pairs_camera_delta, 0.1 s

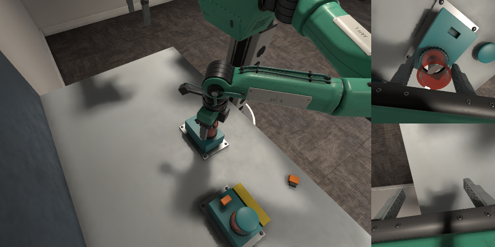R -172 -403 724, -1 57 82, 60 66 -46, 110. L 78 14 643, 0 57 82, 55 -68 48, 68. Camera 621, 1 -58 -82

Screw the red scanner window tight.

R: position x=+0 y=+0 z=+0 rotation rx=-0.1 ry=+0.0 rz=+0.0 | L: position x=+0 y=-1 z=+0 rotation rx=+0.0 ry=+0.1 rz=+0.1 grip=-40
